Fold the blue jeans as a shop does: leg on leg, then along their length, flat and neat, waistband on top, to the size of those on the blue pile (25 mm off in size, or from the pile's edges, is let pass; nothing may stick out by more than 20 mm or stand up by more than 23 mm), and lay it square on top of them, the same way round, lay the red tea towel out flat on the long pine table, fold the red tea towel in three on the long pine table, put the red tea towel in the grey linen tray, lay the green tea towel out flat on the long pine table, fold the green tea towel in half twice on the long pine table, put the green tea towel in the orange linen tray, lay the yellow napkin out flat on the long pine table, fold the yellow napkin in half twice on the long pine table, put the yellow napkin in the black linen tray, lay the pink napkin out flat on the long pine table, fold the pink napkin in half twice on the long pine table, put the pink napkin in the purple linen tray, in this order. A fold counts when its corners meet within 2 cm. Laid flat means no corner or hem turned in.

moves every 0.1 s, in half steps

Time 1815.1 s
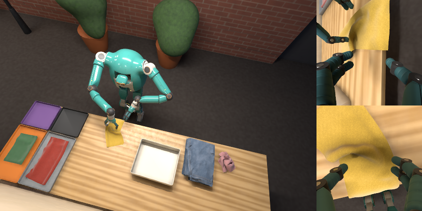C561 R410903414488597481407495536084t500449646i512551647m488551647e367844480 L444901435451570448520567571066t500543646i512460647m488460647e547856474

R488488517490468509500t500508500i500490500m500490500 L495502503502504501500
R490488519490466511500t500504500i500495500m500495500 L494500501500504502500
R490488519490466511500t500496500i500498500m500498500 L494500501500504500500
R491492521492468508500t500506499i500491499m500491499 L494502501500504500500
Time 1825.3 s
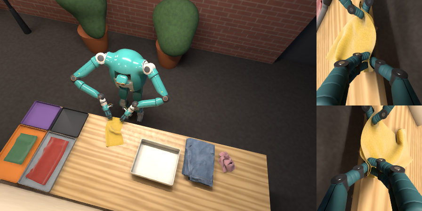C561 R402914441537569438499434425000t500491647i512504647m488507648e319849513 L432914435439569461534567566000t500509647i512495648m488492648e540861471

R500492498 L500494500
R500482498 L501486498502500500500
R500468498502500501500 L501470496t500473484i500522488m500522488
R500458498 L501460496502500500500t500478489i500517492m500518492
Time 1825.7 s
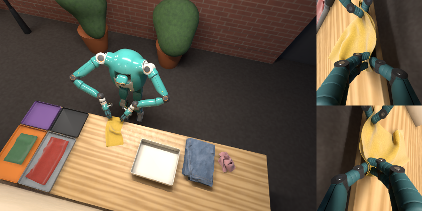C561 R402909441537570439499434425000t500492647i512504647m488507648e318846512 L432910435439569461534567567000t500509647i512495648m488492648e540859470

R502450500504500499500 L499450496504500499500t500484492i500513494m500513494
R502442501504500499500 L497442495504500499500
R502436500504500501500 L499438496503500497500
R502436500506500501500e497438486 L498438500505500497500
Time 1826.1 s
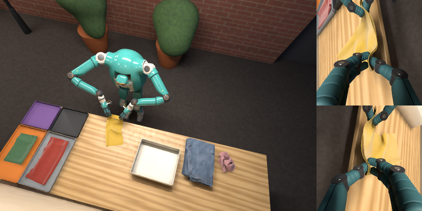C561 R402896441537572441499437423000t500492647i512504647m488507648e317837510 L432898434440571463534564569000t500509647i512494648m488492648e540851466

R502434501506500499500 L500438500505500497500
R501434504506500499500 L500436502505500497500
R501438504506500501500 L501436504505500497500
R500440502504500501500 L499436506506500499500
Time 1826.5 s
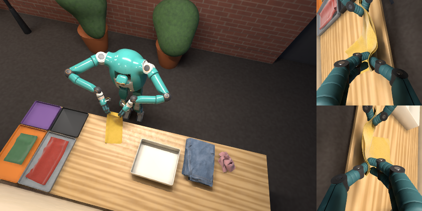C561 R402883442537574444499440420000t500492647i512504647m488507648e316824509 L432884435442574466536561571000t500509647i512494648m488492648e540841463

R500440502506500501500 L500438508506500499500
R501440504 L502440508
R499438506506498499500 L503440505503500497500
R498440507506498501500 L503440505505500497500
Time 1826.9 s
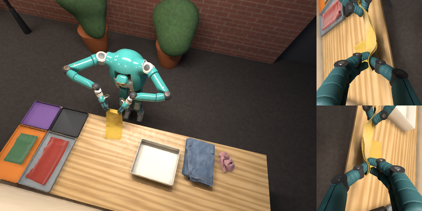C561 R402869443538576447499443418000t500492647i512504647m488507648e316815510 L432870436443576468536558573000t500509647i512494648m488492648e540832461

R498440507506500501500 L502440508505502497500
R502442508506500499500 L503440512506502499500
R503440512506500499500e502456508 L503438514506500499500m500513494
R503438514506500501500e504456509 L504436516505500497500e497454497
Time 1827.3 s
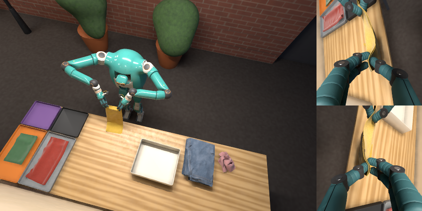C561 R402856445538578450499447415000t500492647i512504647m488507648e316806512 L433857439444578472538554575000t500509647i512494648m488492648e540824459

R504440516506500501500e504462509 L504438516505500497500e496454499
R503438514504500501500 L503436514503500497500
R504444516506500501500 L502444516505500497500
R506440517506500501500 L502442518506500499500
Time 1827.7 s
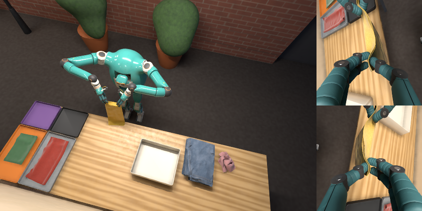C561 R403843449537580454499450413000t500492647i512504647m488507648e317798514 L434844443446580474539551577000t500509647i512494648m488492648e538815459

R506450517506500501500 L503452520506500499500
R506460517506500499500 L505462519505500497500
R503472514504500499500 L503472514
R502480510502500500500 L502480508502500500500
